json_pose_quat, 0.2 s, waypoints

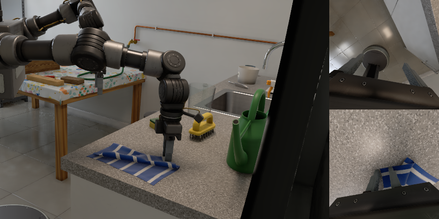R 620 -560 13, 0 0 -100, -10 -99 0, 26. L 452 -70 99, 0 0 -100, 0 -100 0, 110. Camera 324 -1377 437, 30 90 -30, 95 -29 9
{"right": {"position": [0.620, -0.560, 0.013], "rotation": [0.002, 0.999, -0.050, 0.001], "gripper": 0.026}, "left": {"position": [0.452, -0.070, 0.099], "rotation": [0.000, 1.000, 0.000, 0.000], "gripper": 0.110}}

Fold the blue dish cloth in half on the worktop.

{"right": {"position": [0.620, -0.561, 0.011], "rotation": [0.001, 0.999, -0.051, -0.001]}, "left": {"position": [0.452, -0.071, 0.099]}}
